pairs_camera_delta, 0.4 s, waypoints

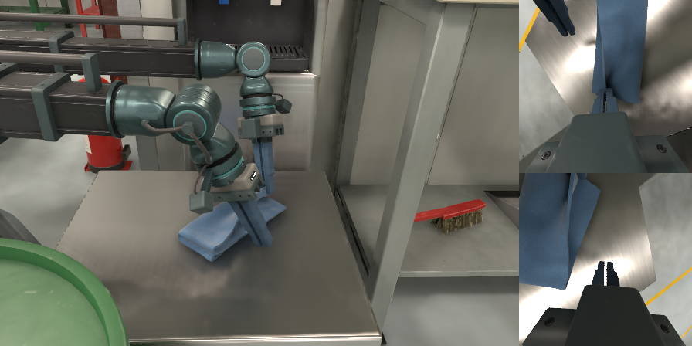R 4 106 661, 38 77 51, 85 -8 -51, 4. L 14 27 790, 10 98 14, -82 1 57, 3. Camera 909, 3 -85 -52

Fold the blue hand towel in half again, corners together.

R: position x=+2 y=-11 z=+28 rotation rx=+3.1 ry=+2.1 rz=+5.5 grip=+3 | L: position x=+0 y=-2 z=+0 rotation rx=-0.1 ry=+2.7 rz=-2.0 grip=+2
